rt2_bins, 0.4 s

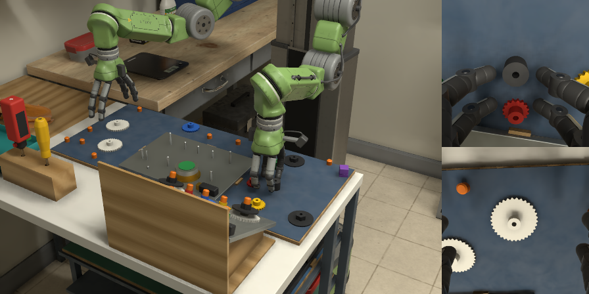R 520 -288 79, 0 0 -100, -99 -11 0, 126, tips 18 -74 147, 18 73 147, -18 73 147, -18 -74 147. L 509 249 33, 0 1 -100, 95 30 0, 38, tips 18 27 146, 18 -27 146, -18 -27 147, -18 27 146. Base. Camera 1470 883 793, -67 -54 -50, -63 78 -1

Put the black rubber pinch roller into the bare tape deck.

0 128 128 128 128 128 128 0 128 128 128 128 128 128 128 128 128 128 128 128 128 128 128 128 128 128 212 128 119 128 128 137 128 128 137 128 128 120 128 128 128 128
